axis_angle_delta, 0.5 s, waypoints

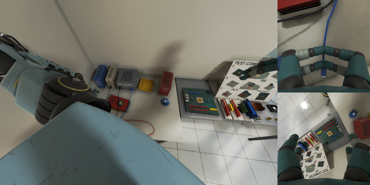R 554 -173 426, 0 0 -100, 0 100 0, 112, tips 19 -66 131, 19 66 131, -19 66 131, -19 -66 131. L 143 537 43, 3 -17 -99, -99 -16 0, 0, tips 19 5 107, 19 -5 107, -19 -6 106, -19 7 106. Base. Head 40 58. Camera 106 46 689, 40 34 -85, 64 -77 0

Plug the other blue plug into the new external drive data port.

right position: 0.0 -0.1 0.0
left position: 0.7 0.1 1.0; rotation: -0.06 0.01 -1.00 29.2; thumb: 0.0 -1.0 -0.8; index: 0.0 1.5 -1.3; middle: 0.0 1.3 -1.2; ring: 0.0 -1.3 -1.1
base: 0.0 0.0 0.0
